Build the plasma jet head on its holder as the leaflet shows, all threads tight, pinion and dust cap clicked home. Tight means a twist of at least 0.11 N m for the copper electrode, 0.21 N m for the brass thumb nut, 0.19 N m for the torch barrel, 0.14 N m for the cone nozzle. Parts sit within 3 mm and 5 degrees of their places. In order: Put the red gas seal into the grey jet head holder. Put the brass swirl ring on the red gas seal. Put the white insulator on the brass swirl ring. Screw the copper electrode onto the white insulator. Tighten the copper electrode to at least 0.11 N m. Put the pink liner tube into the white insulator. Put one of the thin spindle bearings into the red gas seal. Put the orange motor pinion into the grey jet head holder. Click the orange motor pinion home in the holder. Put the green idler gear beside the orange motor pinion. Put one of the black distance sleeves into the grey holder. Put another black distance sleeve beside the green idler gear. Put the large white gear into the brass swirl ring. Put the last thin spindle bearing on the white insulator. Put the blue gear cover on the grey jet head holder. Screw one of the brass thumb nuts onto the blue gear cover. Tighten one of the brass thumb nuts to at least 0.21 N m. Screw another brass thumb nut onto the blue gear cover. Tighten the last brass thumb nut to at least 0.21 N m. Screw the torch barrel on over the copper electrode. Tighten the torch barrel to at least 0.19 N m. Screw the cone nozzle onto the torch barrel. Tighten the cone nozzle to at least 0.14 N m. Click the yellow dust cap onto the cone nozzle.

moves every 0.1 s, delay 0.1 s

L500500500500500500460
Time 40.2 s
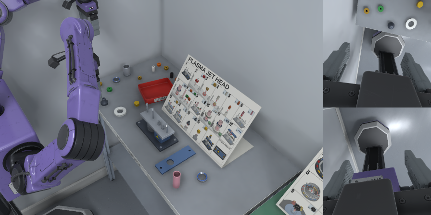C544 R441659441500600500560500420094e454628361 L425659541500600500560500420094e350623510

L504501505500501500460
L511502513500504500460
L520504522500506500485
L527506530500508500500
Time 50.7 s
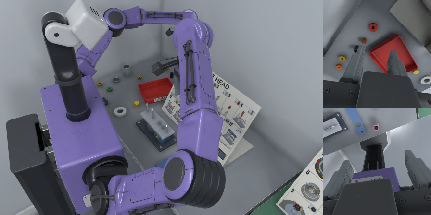C544 R519642404500600500540500408094e514611324 L531714549500600499450499413043e455641519

L497574510501521500500
L497572509501520500500
L498562507501518500500
L498550506500514499500
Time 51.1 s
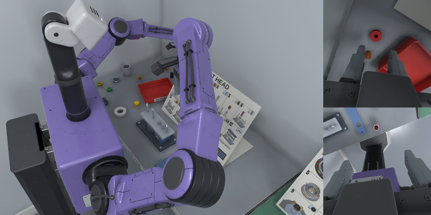C544 R519642404500600500540500408094e514611324 L530734552499600500434499425043e458652520

L499531504500509499500
L499516502
hold
hold
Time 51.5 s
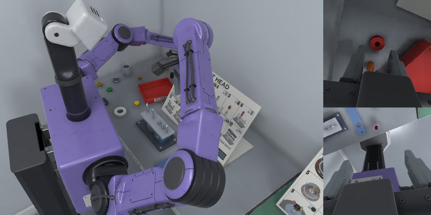C544 R519642404500600500540500408094e514611324 L530742553500600500429500430043e459656520

hold
hold
L504508497
L506515495
L506519494
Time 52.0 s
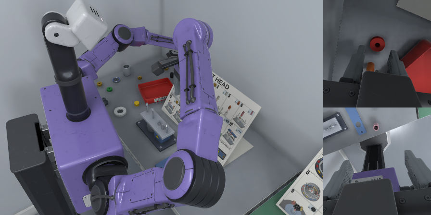C544 R519642404500600500540500408094e514611324 L531744552500600500429500430043e460657520

L504519496
L502513498
hold
hold
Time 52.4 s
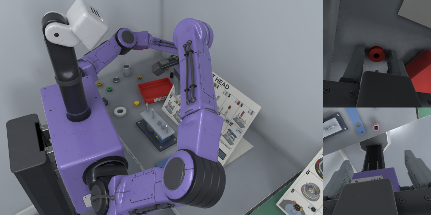C544 R519642404500600500540500408094e514611324 L532749551500600500429500430043e462660519

hold
L500500500
hold
L500500500501500500460
L500500500501500500460
L500500500500500500467
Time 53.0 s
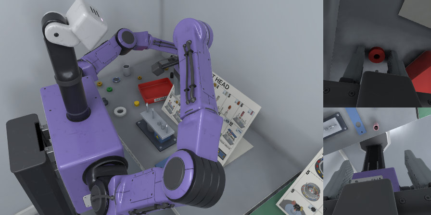C544 R519642404500600500540500408094e514611324 L532749551500600500429500430028e462660519

hold
hold
hold
L499497499
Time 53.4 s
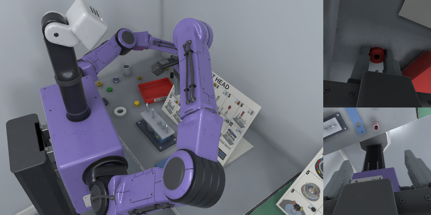C544 R519642404500600500540500408094e514611324 L532749551500600500429500430028e462660519

L496486497500498500500
L491471494500496500500e483479509
L482456487500492500500
L473447479500489500500
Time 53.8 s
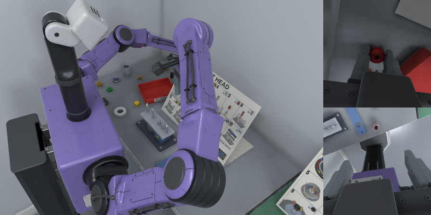C544 R520642404500600500540500408094e514611324 L530742549500600500431500427028e457655521

L466443472500487500500
L463442468500486501500
L462443464499485501500e448463504
L462446461499485501500e449468501
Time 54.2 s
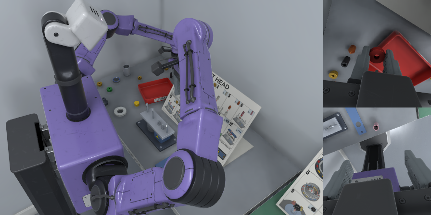C544 R519642404500600500540500408094e514611324 L519724541501600501443502418028e442640524

L461457455499485501500e450476500
L459469448499486501500
L459481441499485501500
L461487436499485501500
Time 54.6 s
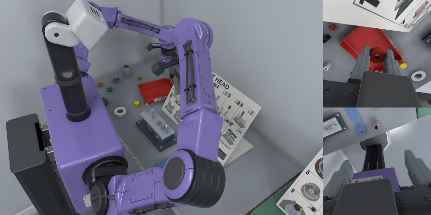C544 R519642404500600500540500408094e514611324 L505712523502600501458502409028e426633524

L465490432499485502500e474484492
L469490429499485502500e483482490
L475491426499485501500e492477486
L480491425499485501500e502473483
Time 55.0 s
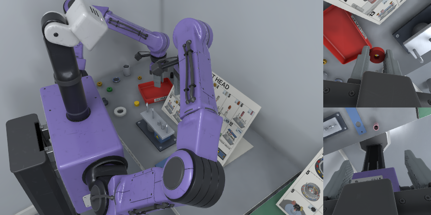C544 R519642404500600500540500408094e514611324 L497709504501600501472501404028e419627521

L485494426499485501500
L489498430499486501500
L493509443499488500500
L495517459499490500500
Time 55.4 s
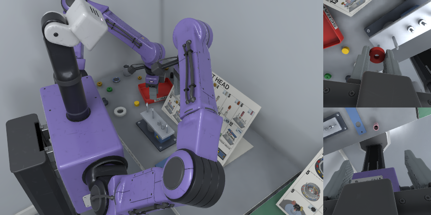C544 R519642404500600500540500408094e514611324 L493708482500600501487501401028e424617514

L498517476
hold
hold
hold
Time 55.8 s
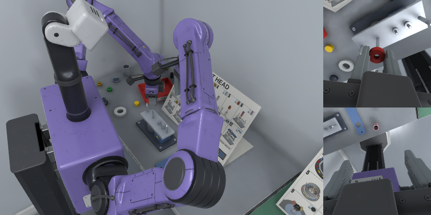C544 R519642404500600500540500408094e514611324 L492712476500600500492500400028e429615511

hold
hold
L499503499
L499507500e504504503
L499510500
